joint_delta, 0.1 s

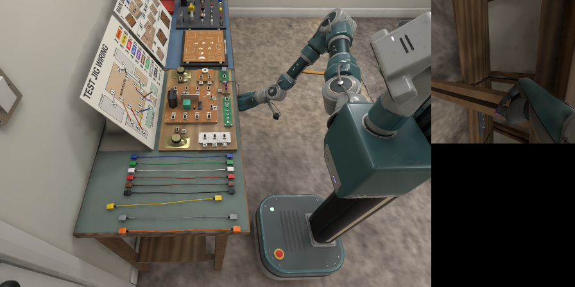R joints 65 106 -122 121 -36 -35 68, 307 -498 623, 27 -64 -72, 90 43 -4, 0, tips 14 42 124, 17 52 125, 6 43 71, -10 40 62, -21 40 56. Torso joints 509. Base. Camera 455 369 1550, -3 -57 -82, -100 3 1

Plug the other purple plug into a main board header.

R504497486502481481509500t501494501i499506501m500500503r500500503l500500502 B500500500
